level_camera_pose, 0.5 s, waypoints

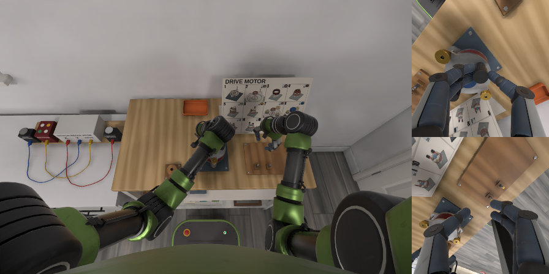R 245 749 372, 0 100 0, 72 0 -70, 35, tips 0 -27 146, 12 26 147, -12 26 147. L -2 808 388, -1 100 0, -72 -1 70, 23, tips 0 22 145, 12 -18 147, -12 -20 146. Base. Head 0 62. Camera 1803, 0 88 47, 100 0 0
R561687343500600500572500430035t500500500i500500500m500500500 L500702347499600500428499570023t500500500i500500500m500500500 B500500500 E500500

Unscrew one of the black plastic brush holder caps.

L500702347498600501487499599022t500498499m500499500
